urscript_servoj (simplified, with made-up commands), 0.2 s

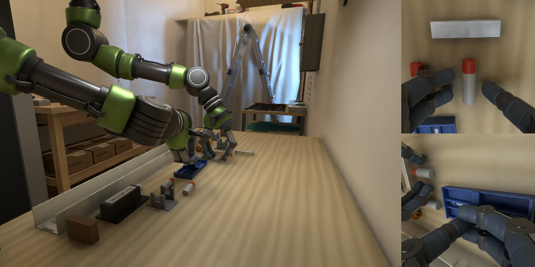R joints -35 3 61 97 -48 66, 392 172 43, 7 61 -79, -9 -78 -62, 0, tips 0 -4 144, 12 -2 143, -12 -2 143. L joints 13 -9 87 23 -43 139, 447 282 19, 0 4 -100, 97 -25 -1, 28, tips 0 23 145, 12 -22 146, -12 -22 146. Torso joints 826. Base. Camera 567 -397 246, -24 94 -22, 97 25 0
right: servoj([-0.6074, 0.0559, 1.0707, 1.6986, -0.8329, 1.1502])
right: rq_move(255)
right: set_thumb([0.000, -0.004, 0.144])
right: set_index([0.012, -0.002, 0.143])
right: set_middle([-0.012, -0.002, 0.143])
left: servoj([0.2290, -0.1564, 1.5165, 0.4036, -0.7565, 2.4308])
left: rq_move(199)
left: set_thumb([0.000, 0.023, 0.145])
left: set_index([0.012, -0.022, 0.146])
left: set_middle([-0.012, -0.022, 0.146])
set_torso([0.826])
set_base([0.000, 0.000, 0.0000])

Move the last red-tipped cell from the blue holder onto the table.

right: servoj([-0.6093, 0.0621, 1.0518, 1.7032, -0.8300, 1.1395])
right: set_thumb([0.000, 0.002, 0.141])
right: set_index([0.012, -0.003, 0.143])
right: set_middle([-0.012, -0.003, 0.144])
left: servoj([0.2290, -0.1723, 1.6001, 0.3780, -0.8184, 2.4666])
left: rq_move(192)
left: set_thumb([0.000, 0.024, 0.145])
left: set_index([0.012, -0.022, 0.147])
left: set_middle([-0.012, -0.023, 0.146])
set_base([0.000, 0.000, -0.0002])
